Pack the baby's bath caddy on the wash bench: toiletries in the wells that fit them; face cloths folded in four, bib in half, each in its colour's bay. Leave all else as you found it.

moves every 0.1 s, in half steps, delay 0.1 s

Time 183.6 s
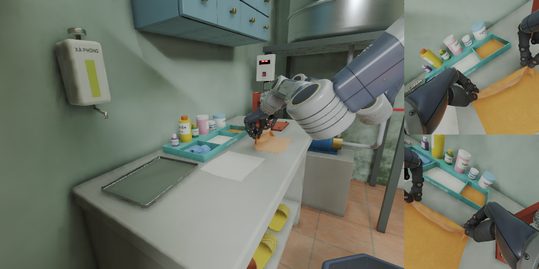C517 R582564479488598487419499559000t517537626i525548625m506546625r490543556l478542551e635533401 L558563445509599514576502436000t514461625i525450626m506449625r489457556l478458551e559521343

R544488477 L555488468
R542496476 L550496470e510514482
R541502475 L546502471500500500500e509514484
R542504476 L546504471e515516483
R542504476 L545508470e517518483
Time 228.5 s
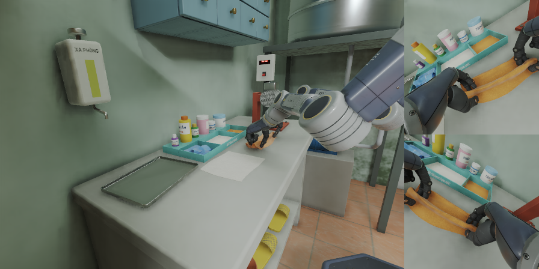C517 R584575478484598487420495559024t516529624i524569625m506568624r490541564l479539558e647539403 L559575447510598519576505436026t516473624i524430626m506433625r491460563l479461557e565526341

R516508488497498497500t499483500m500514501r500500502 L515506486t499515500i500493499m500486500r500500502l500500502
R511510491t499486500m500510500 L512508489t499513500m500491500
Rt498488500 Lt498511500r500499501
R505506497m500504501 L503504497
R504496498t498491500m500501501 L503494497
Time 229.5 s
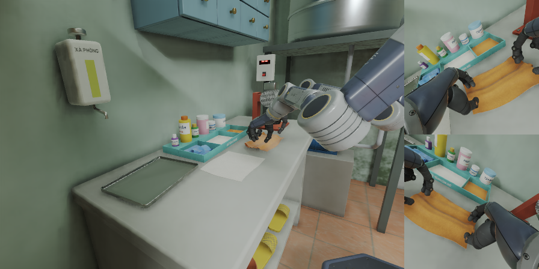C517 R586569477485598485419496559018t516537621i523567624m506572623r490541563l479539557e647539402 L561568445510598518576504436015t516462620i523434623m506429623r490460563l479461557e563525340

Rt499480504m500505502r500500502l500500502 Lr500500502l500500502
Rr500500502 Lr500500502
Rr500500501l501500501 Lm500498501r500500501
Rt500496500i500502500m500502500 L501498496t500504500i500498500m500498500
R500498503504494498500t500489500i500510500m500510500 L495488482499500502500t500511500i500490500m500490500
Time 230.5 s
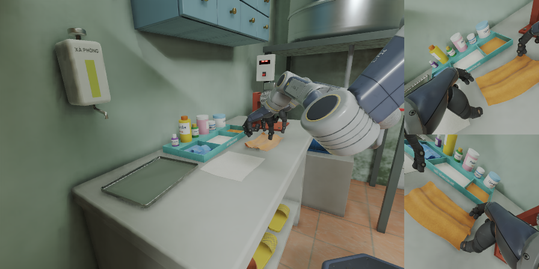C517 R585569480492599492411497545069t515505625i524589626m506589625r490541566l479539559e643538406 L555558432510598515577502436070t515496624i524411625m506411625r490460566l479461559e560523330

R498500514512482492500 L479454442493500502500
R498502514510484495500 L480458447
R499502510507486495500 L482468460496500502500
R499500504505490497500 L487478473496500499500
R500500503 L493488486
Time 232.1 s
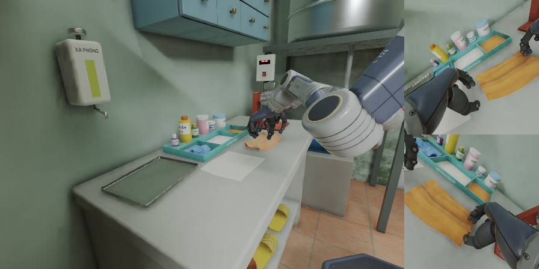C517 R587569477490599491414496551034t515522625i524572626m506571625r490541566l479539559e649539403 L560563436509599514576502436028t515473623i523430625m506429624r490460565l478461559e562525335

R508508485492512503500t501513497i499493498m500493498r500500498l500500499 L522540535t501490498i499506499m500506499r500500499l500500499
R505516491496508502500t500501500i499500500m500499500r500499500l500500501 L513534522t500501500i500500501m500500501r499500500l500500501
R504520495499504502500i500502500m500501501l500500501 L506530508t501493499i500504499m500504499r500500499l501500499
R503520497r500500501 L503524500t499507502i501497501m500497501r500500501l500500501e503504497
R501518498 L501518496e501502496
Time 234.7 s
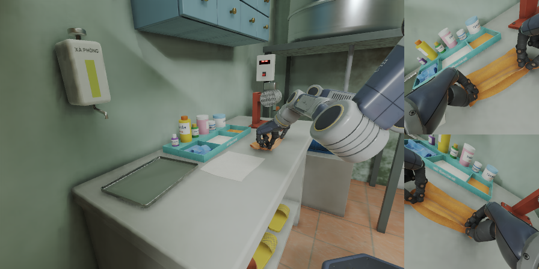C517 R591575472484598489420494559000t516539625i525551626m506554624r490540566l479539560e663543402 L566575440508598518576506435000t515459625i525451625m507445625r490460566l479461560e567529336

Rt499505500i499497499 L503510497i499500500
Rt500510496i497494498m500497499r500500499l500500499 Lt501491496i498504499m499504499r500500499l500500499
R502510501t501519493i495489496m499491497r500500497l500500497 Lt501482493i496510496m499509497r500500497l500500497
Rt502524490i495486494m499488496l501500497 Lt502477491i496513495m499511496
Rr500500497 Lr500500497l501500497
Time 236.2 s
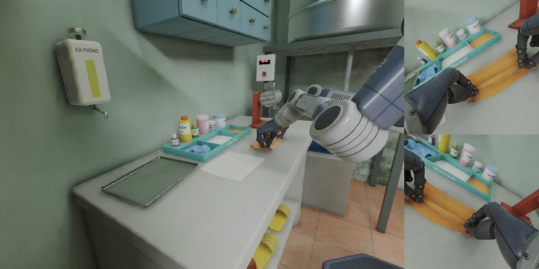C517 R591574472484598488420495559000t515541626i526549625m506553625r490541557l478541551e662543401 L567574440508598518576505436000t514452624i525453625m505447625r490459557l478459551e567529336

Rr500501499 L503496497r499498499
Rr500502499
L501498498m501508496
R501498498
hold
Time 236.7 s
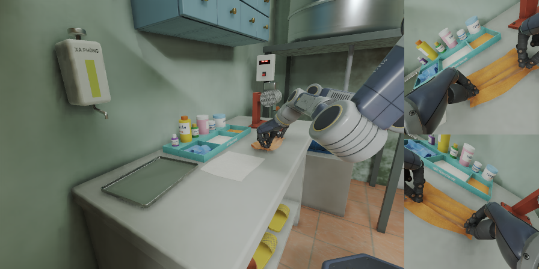C517 R591574472485598488420495559000t515541626i526549625m506552625r490543556l478542551e662543401 L567574440508598518577505436000t515452624i525452625m506449624r490457556l478459551e567529336

hold
R499498502 L500494500
R495496503t502518493i496494497m499495497r500499501l500500501 L496490502t501489495i498504498m499502498r500501501l500500501
R495492503t501503497i498504500m500504499r500498505l500500503 L494484500t500509500i500491501m500489501r500502504l500501503
R495488503t500489499i500514501m500512500r500499506l500499505 L492476493t500521501i499476501m500483501r500502508l500501505
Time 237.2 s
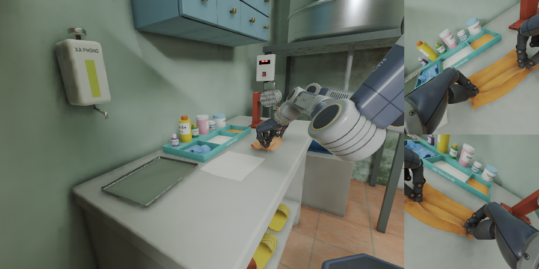C517 R590573473485598488420495559000t514541625i525551625m506554624r490542558l478542552e659542401 L566572441508598518576505436000t515452624i525451625m506447624r490458557l478459552e567529337

R496482502t501486499i500515500m500513501r500498508l501498507 L487464481t501526501i500475501m500479501r500501505l501502507e485490487
R497478500t500486500i499514500m500510501l501498505 L481456470t500523500m500485500e481488476
R493474499t500493500i499506499 L473456452i499491498m500492500r500500502l501501503e489492458
R488472495t500498500i499502500m500501500r500500501 L466458438e493494444
R487474494r500500501l500500501 L464460431r500500502e496494438
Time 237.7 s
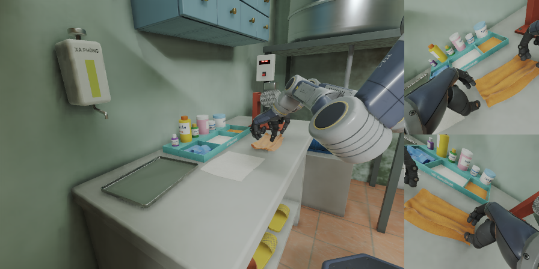C517 R588567473485598488420495559025t515527624i524567625m506567625r490540565l479539559e653540401 L559561430508598518577505436041t515481624i524425625m506425625r490459564l479461559e564527327

R488480495 L465466434r500500502e499494441
R493488496 L479482460
hold
R502500501
hold
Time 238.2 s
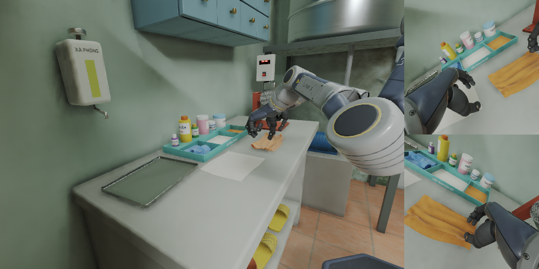C517 R586564473485598488420495559025t515527624i523567625m506567625r490540566l478539560e650540401 L554556421508598518576505436042t515482624i524425625m506425625r490459566l479461559e564526318

L501498498
hold
R501500498
R501502498 L503500500
hold
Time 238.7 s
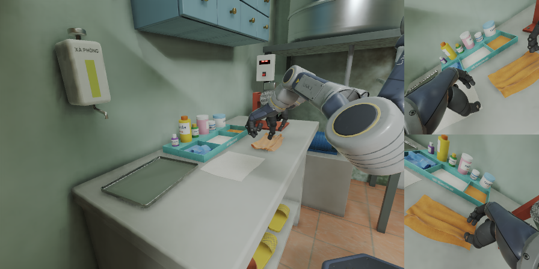C517 R585564473485598488420495559025t515527624i523567625m506567625r490540566l478539560e650540401 L554556421508598518576505436042t515482624i524425625m506425625r490459566l479461559e564526318

hold
hold
R497500495503478500500t500491500i500509500m500509500 L497496495
R491502489506458500500t500488500i500512500m500512500 L495494490
R488502487507450501500 L494492489
R488502484507450501500i500504500m500504500e470490522 L494492489
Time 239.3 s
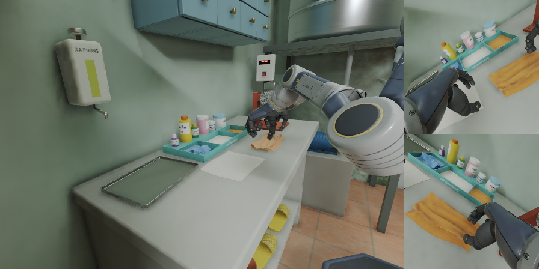C517 R584565471488598488409494541043t515518624i523576626m506576625r490540566l478539560e648539404 L553556420508598518576505436042t515482624i524425625m506425625r490459566l479461559e564526317

R489502482507450498500 L496492489
R487502481507450498500 L496492489
R488502484506450500500 L495492488
R489502485506450500500 L495494488
R489502485507452501500 L496494489
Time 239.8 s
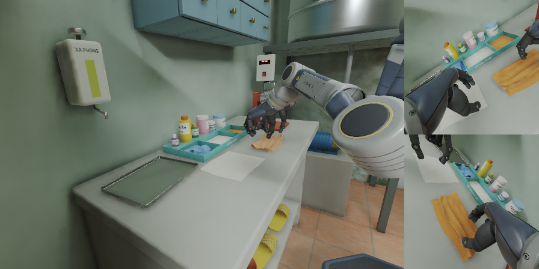C517 R580566467494599490400493493048t515515624i523578626m506578625r490540566l478539560e640536412 L551554417508598518577505436042t515482624i524425625m506425625r490459566l479461559e564525314

R490502484508452499500 L496492489
R490502484507450498500 L498492487
R488500484506450500500 L496492489
R488498484506450500500e470480525 L495492488
R488500484507452498500 L495492488
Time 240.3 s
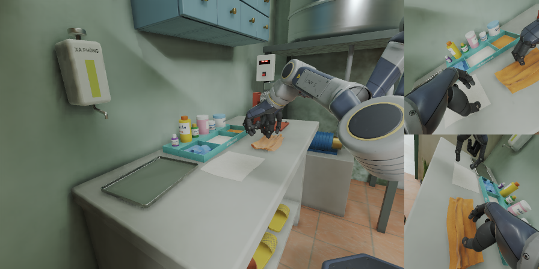C517 R577567462498600495415496447048t515515624i523578626m506578625r490540566l478539560e634532419 L550552414508598518576505436042t515482624i524425625m506425625r490459566l479461559e564525311

R488506487507452498500 L498492487
R489512488506454500500 L499492489
R494516492504470501500 Le493492496
R498522496503486500500 L501498498
R500524497
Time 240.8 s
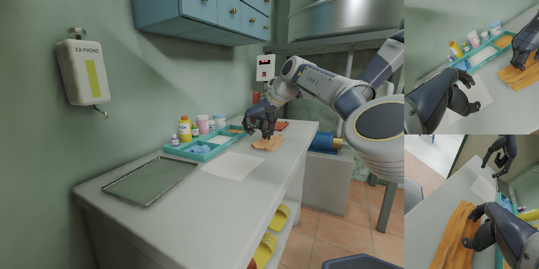C517 R574569460500600500440500420048t515515624i523578626m506578625r490540566l478539560e630530423 L549551412508598518576505436042t515482624i524425625m506425625r490459566l479461559e564524309

R500524497
R503520497 L501498498
R501516498
hold
hold
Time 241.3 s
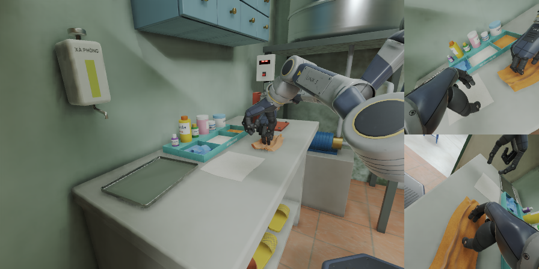C517 R574575459500600500442500419048t515515624i524578625m506578625r490540566l478539560e631530424 L549550411508598518576505436042t515482624i524425625m506425625r490459566l479461559e564524309

hold
hold
R506506505500500500500t500505500i500496500m500496500
R511506509i500495500
R511506512t500505500m500495500
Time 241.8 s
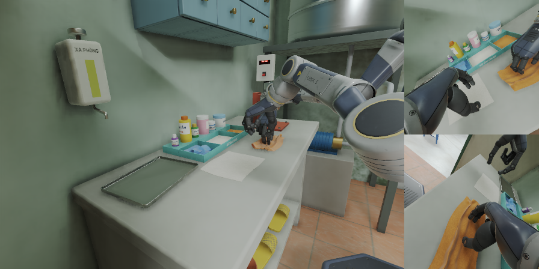C517 R574575460500600500442500418044t515517624i524577625m506576625r490540566l478539560e631530424 L549550411508598518576505436042t515482624i524425625m506425625r490459566l479461559e564524309

R511508512t500504500i500495500m500495500
R512508511i500495500
R512508511t499502501i500495500m500495500
R511508509t499502501i500495500m500496500
R509508511t500502500i500495500m500496500
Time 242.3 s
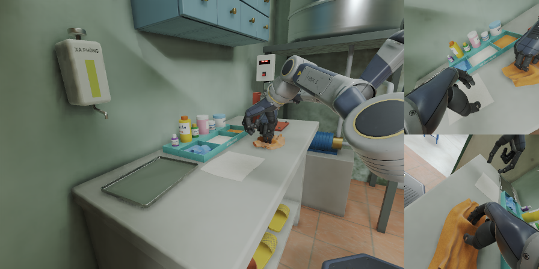C517 R576575463499600500442500418028t515526624i524570625m506568625r490540566l478539560e632530426 L549550411508598518576505436042t515482624i524425625m506425625r490459566l479461559e564524309

R511510509t500503500i500495500m500495500
R510510506i500495500
R509508505t500502501i500495500m500496500
Rt500502501i500495500m500495500
Rt500502500i500495500
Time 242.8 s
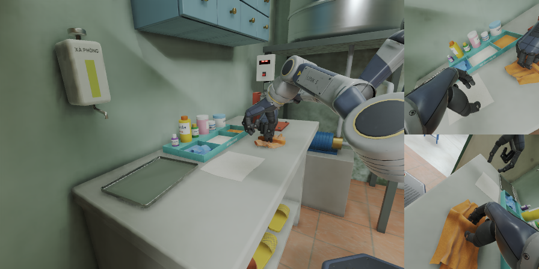C517 R577575464500600500442500419016t515531624i524562625m506562625r490540566l478539560e632530427 L549550411508598518576505436042t515482624i524425625m506425625r490459566l479461559e564524309

Rt500503500i500495500m500495500
Rt500503500i500495500m500495500
R506508500t500503500i500495500m500495500
Rt500504500i500496500m500495500
Rt500504500i500496500m500495500
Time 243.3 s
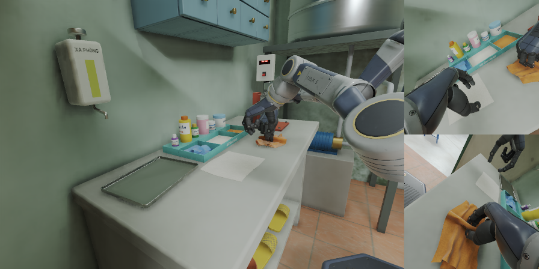C517 R577575464500600500442500419004t515535624i524554625m506554625r490540566l478539560e632530427 L549550411508598518576505436042t515482624i524425625m506425625r490459566l479461559e564524309

Rt500504500i500496500m500495500
Rt500505500i500496500m500495500
Rt500502500i500495500m500495500
Rt500503499i500497499m500499499
Rt501512496i498495498m499495497r500500499l500500499
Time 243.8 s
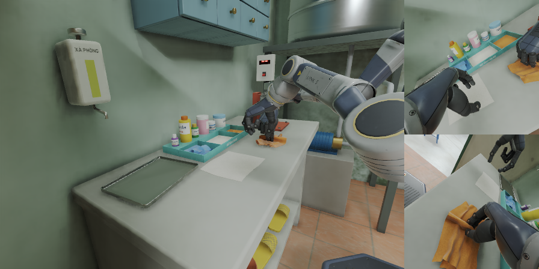C517 R577575464500600500442500418000t515535625i524550625m506550626r490540566l478539560e632530427 L549550411508598518576505436042t515482624i524425625m506425625r490459566l479461559e564524309

Rt502520493i497493497m499491495r500500497l501500497
Rt503525491i497491496m499488494
Rt503525491r500500497l501501497
Rr500500497l501500497
Rr500500497l500500498
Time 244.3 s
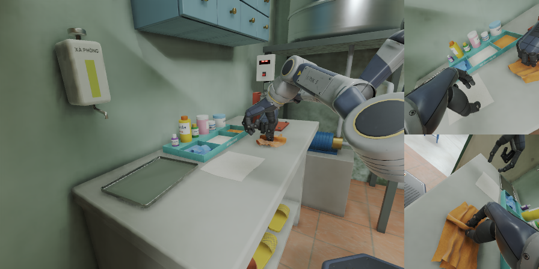C517 R577575464500600500442500418000t515536625i524548625m508550626r490540563l479540556e632530427 L549550411508598518576505436042t515482624i524425625m506425625r490459566l479461559e564524309

R504494501r500500497l500500498
R504474501498504499500r500500497l500500498
R500452500500508500500l500501498
R498442499500510500500m497489494r500501498l500501498e484490491
R497438503500518500500e480486493 L501498498
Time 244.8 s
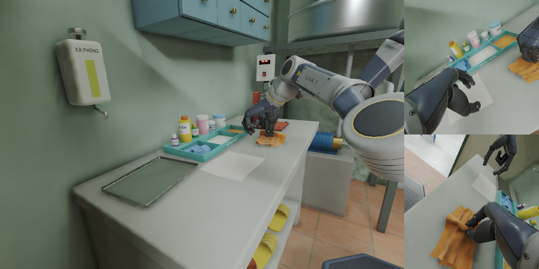C517 R577566465500600500438500422000t515535625i524548625m509550626r490540558l479540552e630529426 L549550412508598518576505436042t515482624i524425625m506425625r490459566l479461559e564524309

R491434511499526502500r500501499l500501499
R490440518499534502500r499501499l500501499
R489446519499540502500t502524491
R486454525497544503500r500501499
R482458530497544503500r500502499
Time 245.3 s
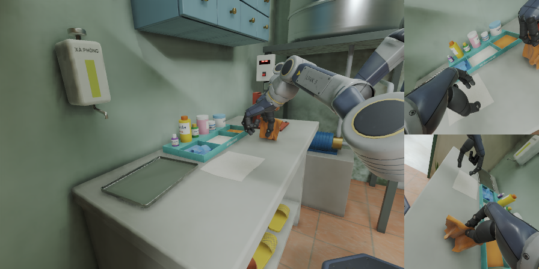C517 R574552469499600499418499443000t515535625i524548625m508550626r490541557l478542551e627526424 L549550412508598518576505436042t515482624i524425625m506425625r490459566l479461559e564524309

R478464534500544503500
R474470539500544503500
R470476540499544504500
R467482543500544506500e481482497
R463486545502544504500e480480496
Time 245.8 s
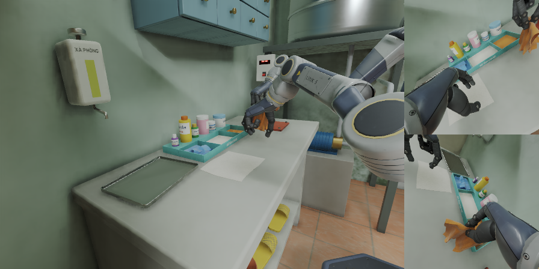C517 R565543481495600499401495487000t514535625i524547625m508550626r490543556l478542551e621522424 L549550412508598518576505436042t515482624i524425625m506425625r490459566l479461559e564524309

R460490545502544504500
R456492547502542507500
R454496550502542507500
R454500550503540505500
R453502547503536505500
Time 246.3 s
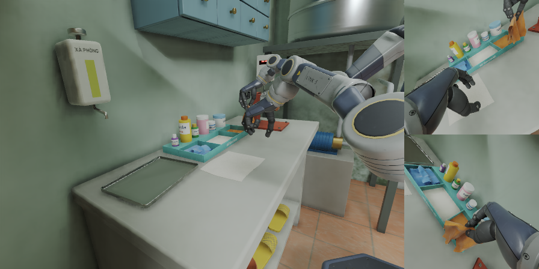C517 R552541495491600502404490528000t513536625i524547624m508550626r490543556l478542551e617517425 L549550412508598518576505436042t515482624i524425625m506425625r490459566l479461559e564524309

R455504543503532505500
R459508538503528505500
R458512535505526504500
R457512531506524505500e487476512
R460510524503520505500
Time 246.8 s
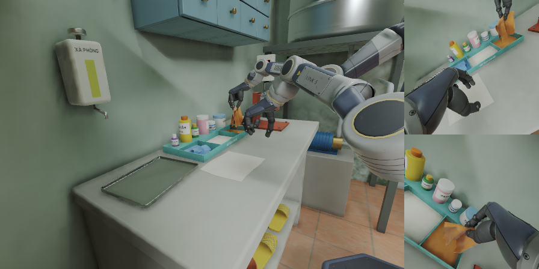C517 R539544506487599508416485552000t513536625i524547624m508550626r490543556l478542551e614510428 L549550412508598518576505436042t515482624i524425625m506425625r490459566l479461559e564524309

R470508519502514504500
R484504512503508503500
hold
hold
hold
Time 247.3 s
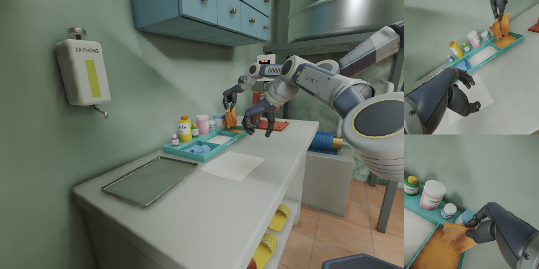C517 R534545509486599510420483558000t513536625i523547624m508550626r490543556l478542551e613508431 L549550412508598518576505436042t515482624i524425625m506425625r490459566l479461559e564524309

hold
hold
R503500500
hold
hold
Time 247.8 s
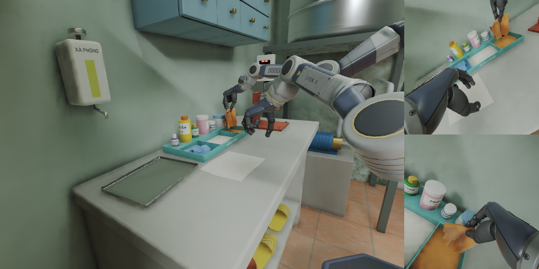C517 R534545509486599510420483558000t513536625i523547624m508550626r490543556l478542551e613508430 L549550412508598518576505436042t515482624i524425625m506425625r490459566l479461559e564524309

hold
R503498500
hold
R516500490498500499500
R537500476497500495500
R554500462494500492500
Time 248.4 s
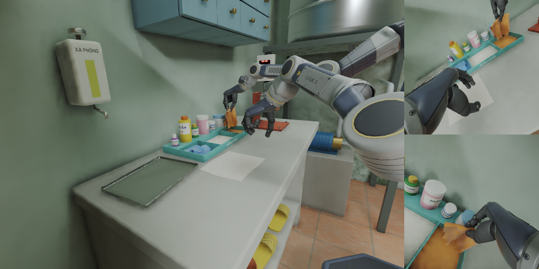C517 R537545507487599509420484558000t513536625i523547624m508550626r490543556l478542551e614511428 L549550412508598518576505436042t515482624i524425625m506425625r490459566l479461559e564524309

R566496455492502491500
R572496451494500489500
R570496450492500488500e514526459
R562506456491500489500e513520467
R550518467494500492500
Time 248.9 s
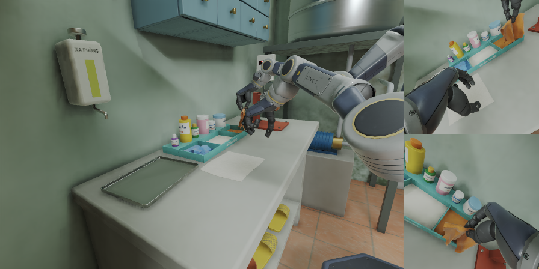C517 R553545496495600504419494559000t513536625i524547624m508550626r490543556l478542551e618518418 L549550411508598518576505436042t515482624i524425625m506425625r490459566l479461559e564524309

R527524484497500495500
R503528500497500497500
R481524513499500502500
R469516520502500504500
R465512525505500507500
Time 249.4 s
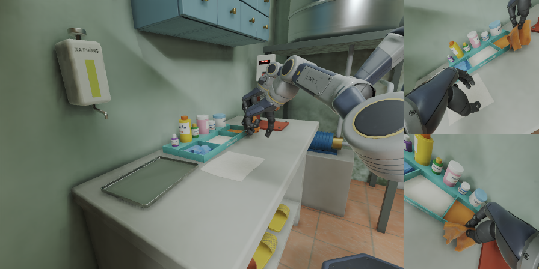C517 R558551493499600501419498559000t513536625i524547624m508550626r490543556l478542551e621522416 L549550412508598518576505436042t515482624i524425625m506425625r490459566l479461559e564524309

R468514525509500511500
R469518523511500515500
R466524523512500516500
R466524526514500518500
R468524525513500519500
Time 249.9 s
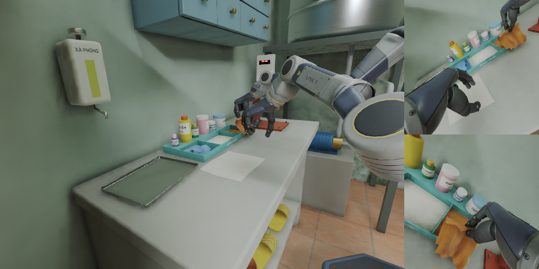C517 R547556500489599509420486558000t513536625i524547624m508550626r490543556l478542551e620521420 L549550411508598518576505436042t515482624i524425625m506425625r490459566l479461559e564524309

R472526523513500519500
R474526520514500518500
R477524517514500518500
R477520514513500519500
R480516514511500518500
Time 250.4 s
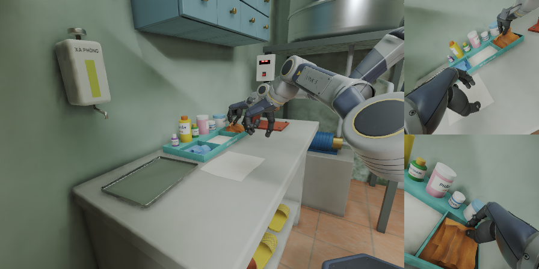C517 R537564507471593521424464555000t513536625i523547624m508550626r490543556l478542551e623523425 L549550412508598518576505436042t515482624i524425625m506425625r490459566l479461559e564524309

R487514512508500512500
R493508508505500507500
R499502502
R503498500502500501500
hold
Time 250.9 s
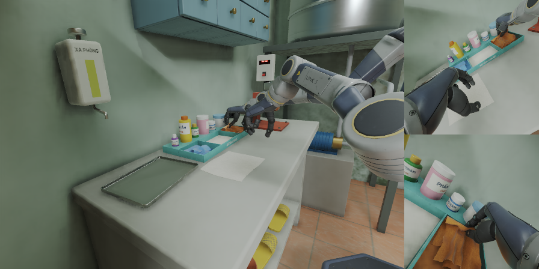C517 R533567510464590526428456553000t513536625i523547624m508550626r490543556l478542551e625524428 L549550412508598518576505436042t515482624i524425625m506425625r490459566l479461559e564524309

R501498498
hold
hold
R511476491494500492500
R519452482488500484500e470478471
R524442481484500478500
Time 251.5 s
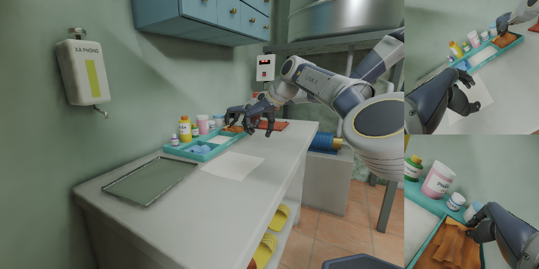C517 R534565509466591524426458553000t513536625i523547624m508550626r490543556l478542551e624523426 L549550412508598518576505436042t515482624i524425625m506425625r490459566l479461559e564524309

R528442480483500477500
R538444475483502477500
R546450469483502477500
R560458459484500478500
R568468453487500481500e501504472
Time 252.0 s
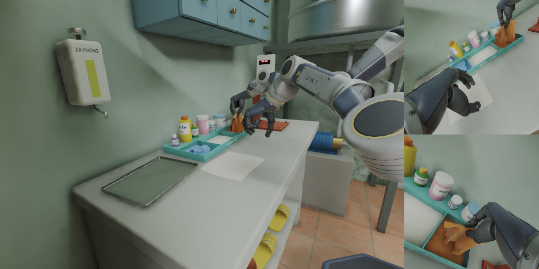C517 R544551502485598510421482558000t513536625i524547624m508550626r490543556l478542551e618518420 L549550412508598518576505436042t515482624i524425625m506425625r490459566l479461559e564524309

R569484452489500485500e508510470
R562500456491500486500e512516474
R545518467491500489500
R524532481494500492500
R500532500
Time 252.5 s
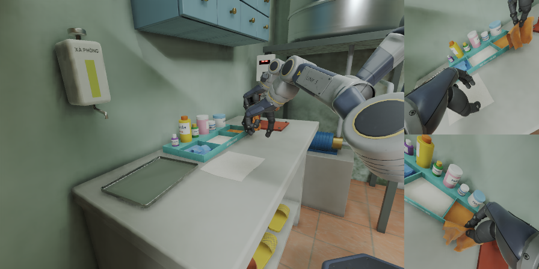C517 R560548490498600501419498559000t513536625i523547624m508550626r490543556l478542551e621522413 L549550411508598518576505436042t515482624i524425625m506425625r490459566l479461559e564524309

R480526517
R469520526
R466516529500500503500
R468514528503500505500
R469516526505500507500
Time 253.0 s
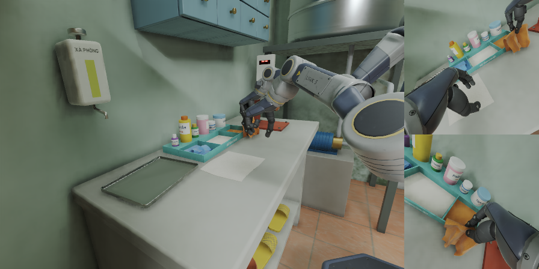C517 R554556495500600500419500559000t513536625i523547624m508550626r490543556l478542551e619519419 L549550412508598518576505436042t515482624i524425625m506425625r490459566l479461559e564524309

R469522523506500508500
R470526522508500509500
R472528520508500509500
R470528519508500512500
R473526519509500514500
